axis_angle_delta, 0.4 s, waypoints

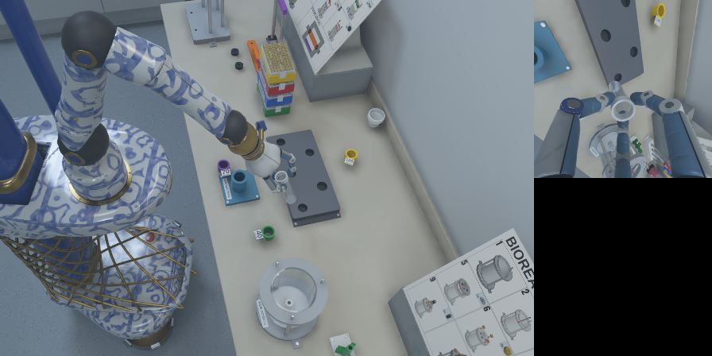R 528 11 973, 51 7 -86, 77 -47 43, 26, tips 0 -21 146, 18 10 146, -18 11 146. Base. Camera 461 -628 2013, 2 52 -85, 100 6 6

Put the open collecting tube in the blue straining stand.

position: -9.0 4.8 1.4; rotation: 0.20 0.92 0.34 16.8; gripper: 1.1; thumb: 0.0 0.6 -0.3; index: -0.9 -0.5 -0.4; middle: 0.9 -0.5 -0.4
base: 0.0 0.0 0.0
